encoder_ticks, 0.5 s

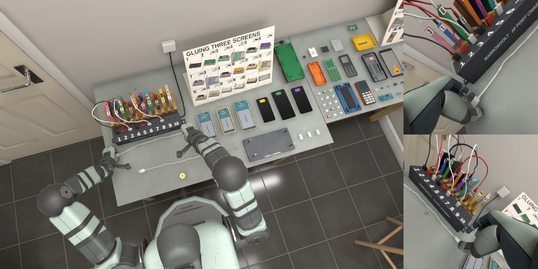R joints 151 -9 10 125 -4 13 12, 481 -90 142, -1 13 -99, 100 9 0, 11, tips 12 22 104, 13 55 105, 5 37 62, -8 34 56. L joints 124 23 9 114 7 26 -16, 510 237 12, 0 -7 -100, -100 -4 0, 13, tips 13 -22 104, 13 -57 105, 5 -37 62, -8 -34 55. Torso joints 696. Base. Camera 183 -53 1253, 25 -9 -96, -28 -96 2
3768,1945,2160,3468,2004,2191,2185,11,12,22,104,13,55,105,5,37,62,-8,34,56,3463,2312,2149,3343,2126,2339,1864,13,13,-22,104,13,-57,105,5,-37,62,-8,-34,55,696,0,0,2048

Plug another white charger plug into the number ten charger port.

3768,1946,2160,3468,2004,2191,2185,11,12,23,104,13,56,105,5,37,62,-8,34,56,3458,2188,2194,3362,2313,2367,2028,12,13,-22,104,12,-56,105,5,-37,62,-8,-34,54,696,0,0,2048
